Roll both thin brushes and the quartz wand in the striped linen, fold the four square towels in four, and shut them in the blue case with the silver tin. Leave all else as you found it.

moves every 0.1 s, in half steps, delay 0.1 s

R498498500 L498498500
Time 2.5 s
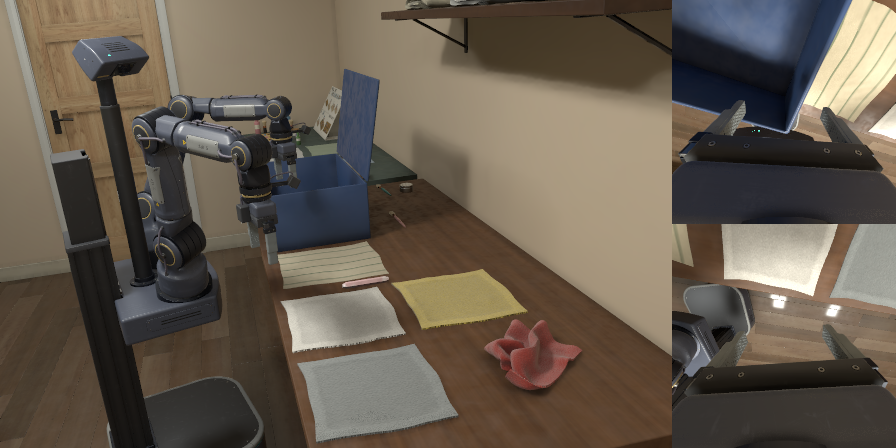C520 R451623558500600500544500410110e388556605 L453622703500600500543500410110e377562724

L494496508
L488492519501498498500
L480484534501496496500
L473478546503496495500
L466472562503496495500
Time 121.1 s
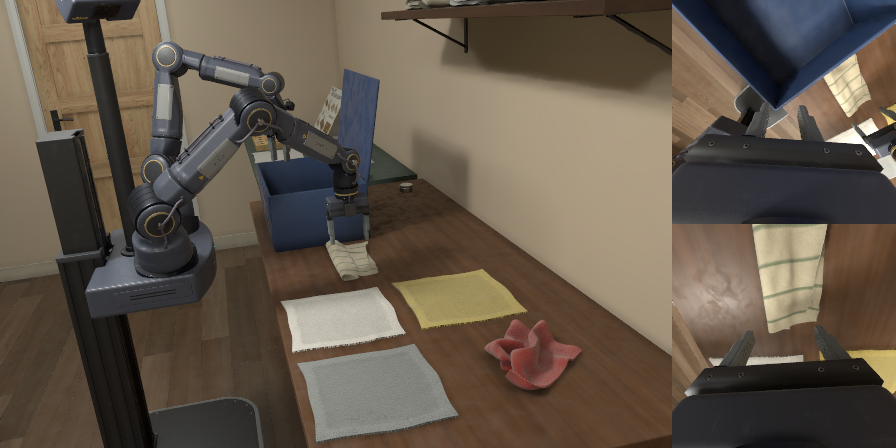C520 R499651641499600501598500520086e448549600 L450604703500600500584500445040e375522712

hold
R496504507
R492508517
R488512528500500498503
R487516538
R482522550
R477526557
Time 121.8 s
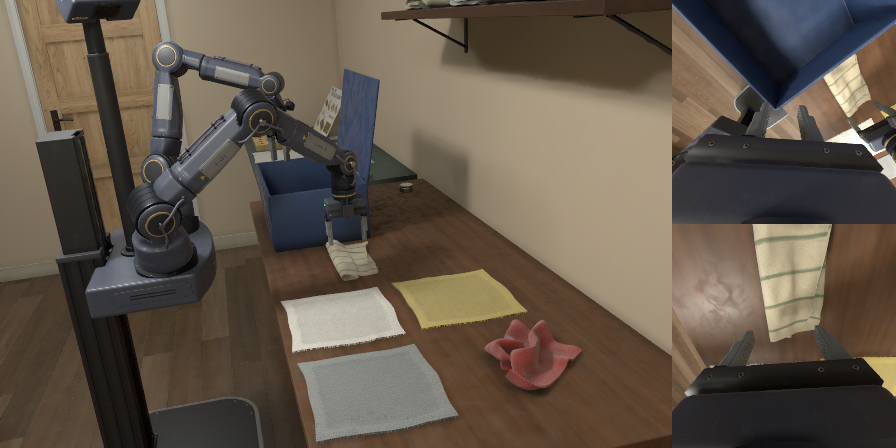C520 R497654647500600500598500520086e448551604 L450604703500600500584500445040e375522712

R476530562500500500503
R479532557500500498494
R483544546
R487556530
R493558514500500500504
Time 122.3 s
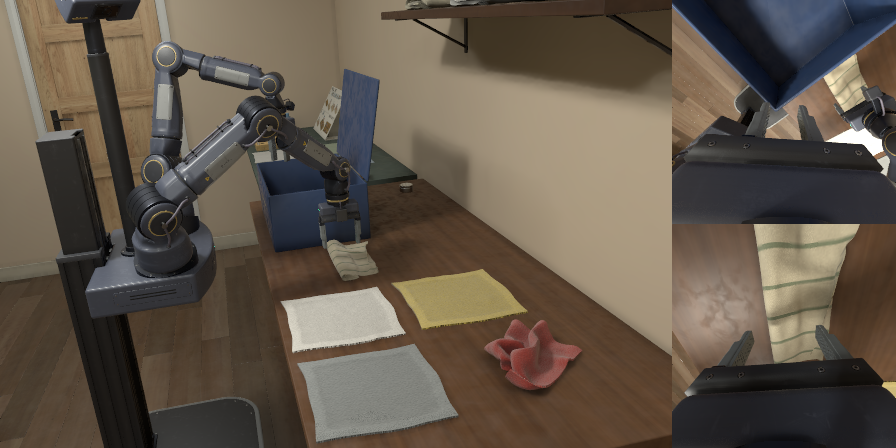C520 R493663661501600500598499520089e449557615 L450604704500600500584500445040e375522712

R497548505
R498538500
R498528499
R500512498
R500502498
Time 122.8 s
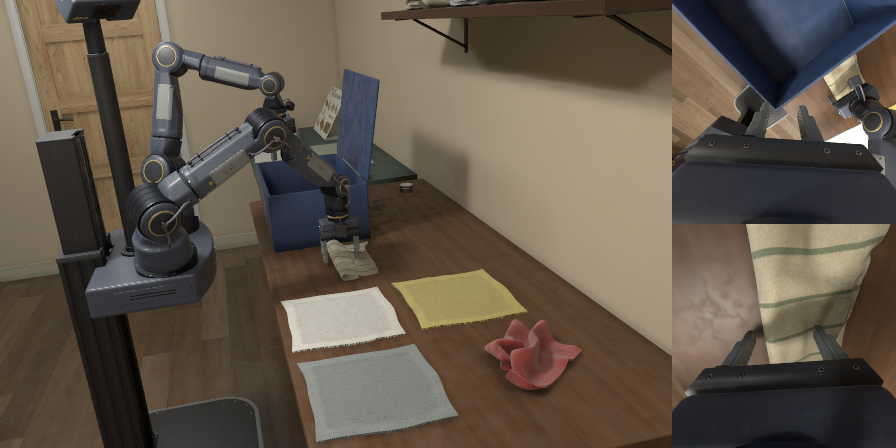C520 R492675663501600499598500520083e452565620 L450604704500600500584500445040e375522712

hold
hold
hold
hold
R498498499500500500495
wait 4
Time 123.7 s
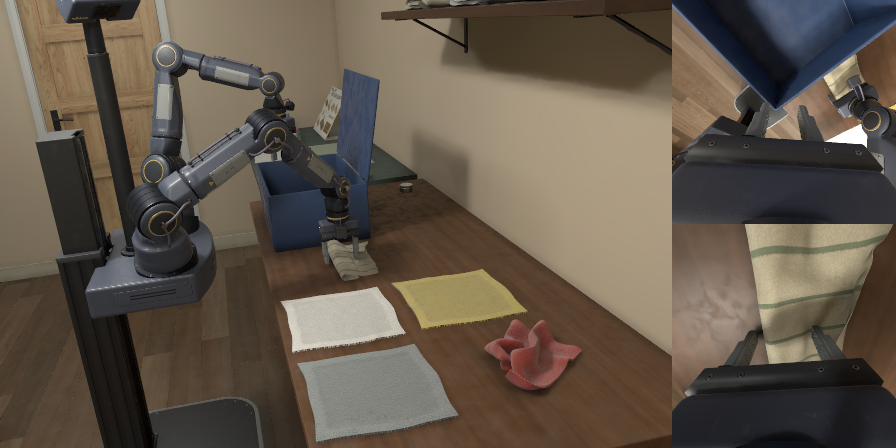C520 R492676663501600499598500520078e452565620 L450604704500600500584500445040e375522712

hold
R500500498500500500495
hold
R500498498500500500494
hold
R498498500
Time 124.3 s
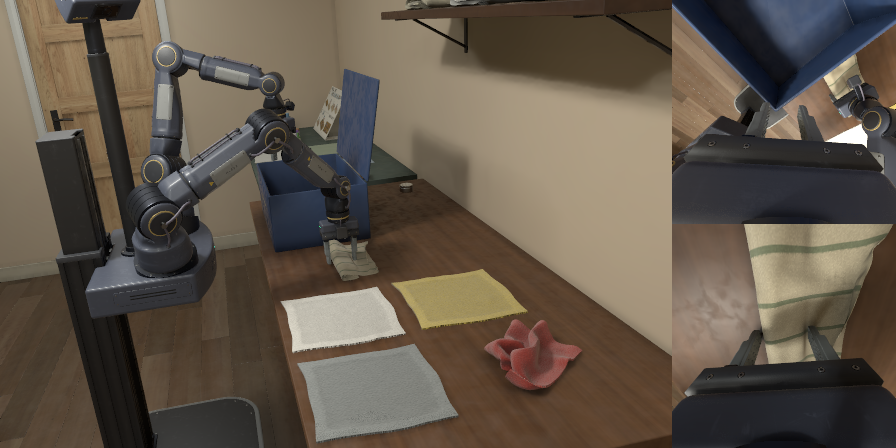C520 R492676663500600499598500520067e452565620 L450604704500600500584500445040e375522712

hold
R498498499502500500495
hold
R500498498500500500497
hold
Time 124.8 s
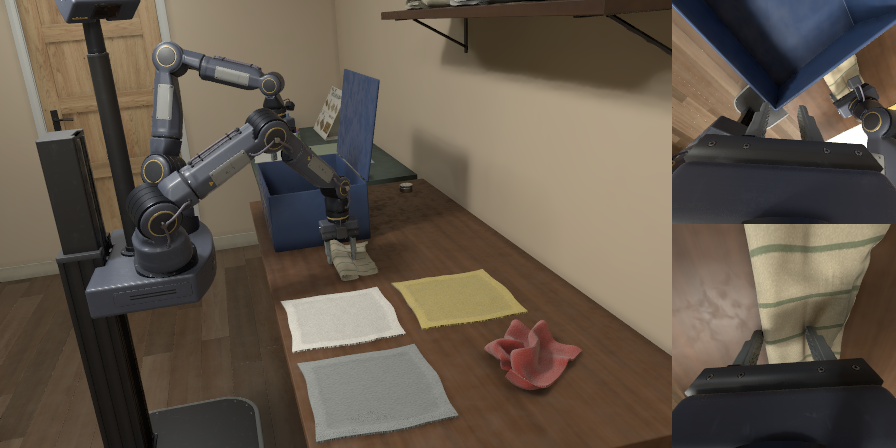C520 R492676663501600500598499520059e452565619 L450604704500600500584500445040e375522712

R498500499500500500495
hold
R498498499500500500497
hold
hold
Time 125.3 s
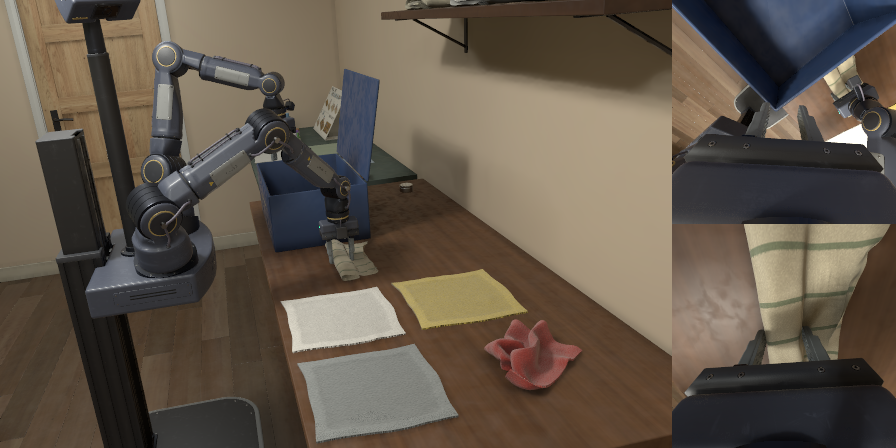C520 R492676663500600500598500520051e452565620 L450604704500600500584500445040e375522712

hold
R500498498500500500495
hold
R500500498500500500497
hold
hold
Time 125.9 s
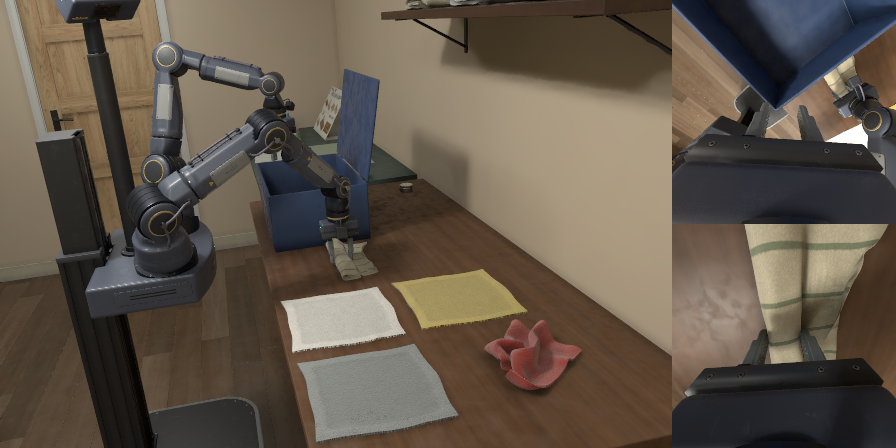C520 R492676663500600500598500520044e452565620 L450604704500600500584500445040e375522712

hold
R498498500500500500495
hold
hold
hold
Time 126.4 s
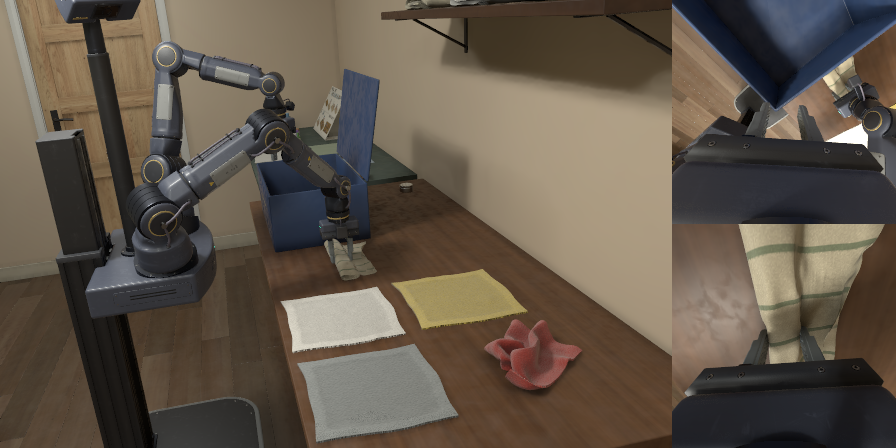C520 R492676663500600499598500520043e452565620 L450604704500600500584500445040e375522712

R500500498502500500495
hold
hold
R498500499500500498504
R498498499
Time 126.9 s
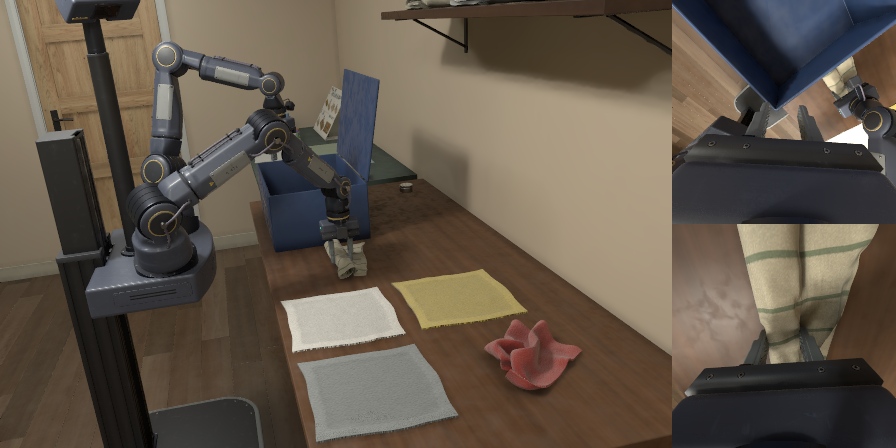C520 R492676663500600500598500520042e452565619 L450604704500600500584500445040e375522712

hold
hold
hold
hold
hold
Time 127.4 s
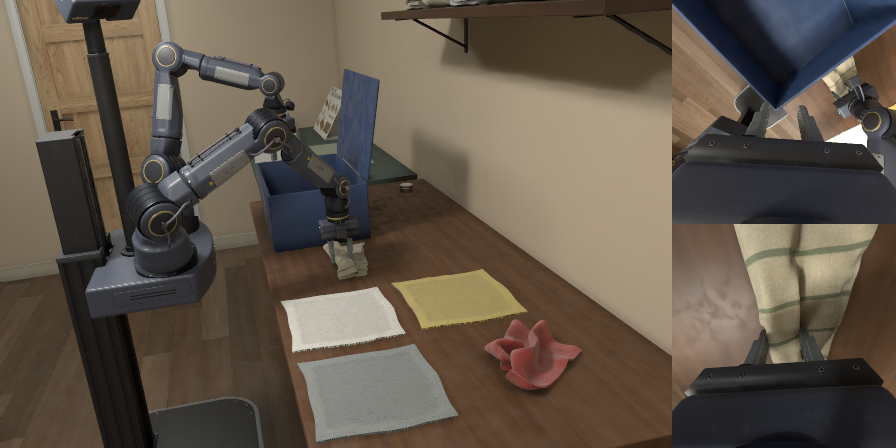C520 R492676663501600500598499520042e452565620 L450604704500600500584500445040e375522712

hold
hold
hold
hold
hold
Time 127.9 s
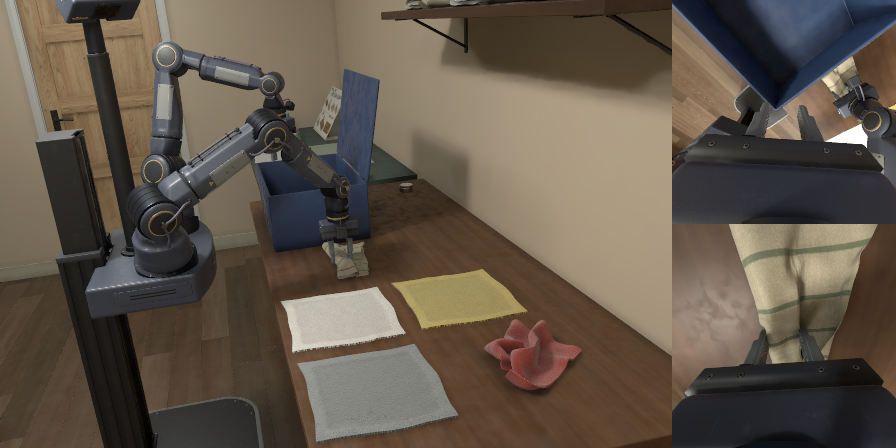C520 R493675663501600500598499520042e452565620 L450604704500600500584500445040e375522712

hold
R491500498
hold
hold
R489496497
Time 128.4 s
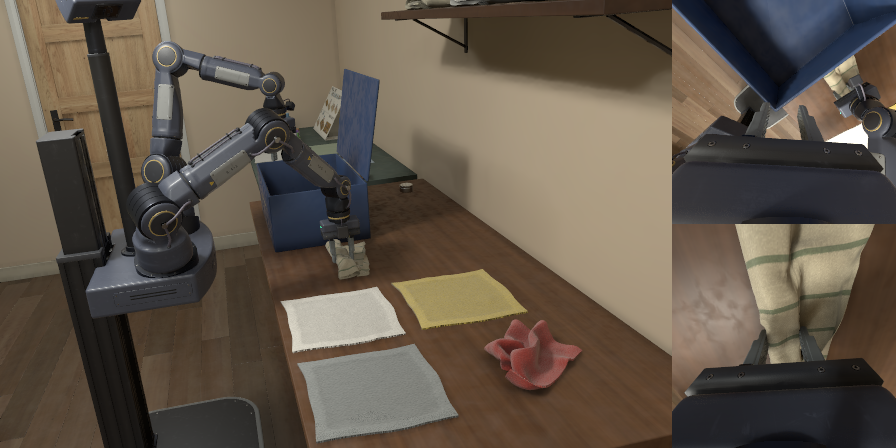C520 R493676664502600500598498520042e452565620 L450604704500600500584500445040e375522712

R491490496
R491484498
R491478498
R495472497
R500466498500498502500
